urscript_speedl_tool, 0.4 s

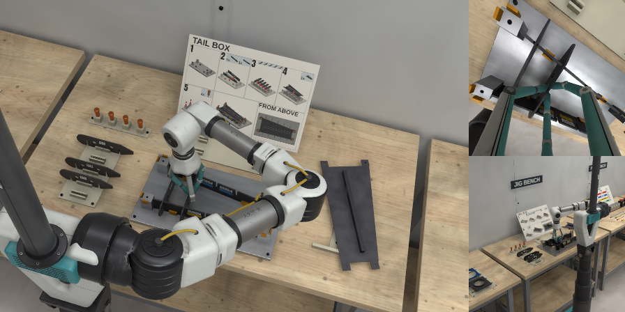R -46 1390 860, 8 100 0, 96 -8 -27, 8, tips 0 -4 199, 11 8 200, -12 8 199. Base. Camera 1446, 5 81 58, 100 -6 0

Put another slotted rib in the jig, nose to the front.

speedl(in_tool([0.002, 0.007, -0.022, 0.00, 0.00, 0.00]), a=5)
rq_move(237)
set_thumb([0.000, -0.034, 0.012])
set_index([0.016, 0.023, 0.007])
set_middle([-0.013, 0.023, 0.005])
set_base([0.000, 0.000, 0.000])
